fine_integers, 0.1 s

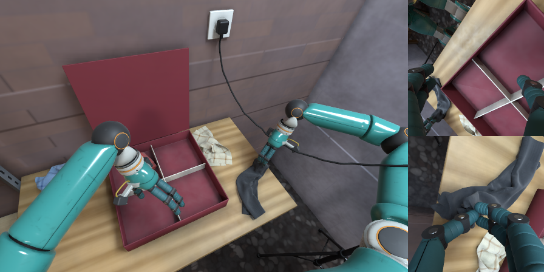R 481 -284 807, -10 36 -93, -26 89 38, 0, tips 0 -5 144, 12 6 146, -12 6 146. L 486 144 906, -31 -22 -93, 76 54 -38, 120, tips 0 70 145, 12 -68 146, -12 -68 146. Base. Camera 252 190 1447, 53 -39 -75, -51 -85 8
48090,-28443,80690,4250,-30032,-5878,0,0,-490,14355,1151,595,14569,-1152,639,14559,48599,14360,90610,-13404,-25937,5049,12010,0,6960,14529,1152,-6767,14646,-1151,-6752,14646,0,0,0

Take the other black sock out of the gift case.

48231,-28991,79889,4334,-30017,-5864,0,0,103,14089,1152,-20,14278,-1151,-34,14266,48598,14362,90608,-13405,-25936,5048,11993,0,6917,14488,1152,-6740,14680,-1152,-6705,14704,5,4,0
